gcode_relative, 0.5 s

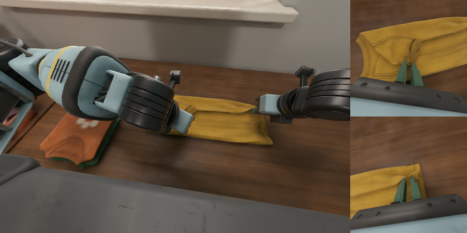R 515 -248 782, 48 0 -88, -1 -100 0, 12. L 440 24 788, 44 -22 -87, -43 -90 1, 12. Base. Head 8 57. Camera 237 10 1115, 54 7 -84, 14 -99 0

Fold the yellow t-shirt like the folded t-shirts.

T1 G91 G1 X-28.8 Y1.8 Z10.5 A0.1 B11.0 C0.0 S17.0
T2 G91 G1 X-30.7 Y2.3 Z8.0 A5.4 B11.5 C10.1 S16.5
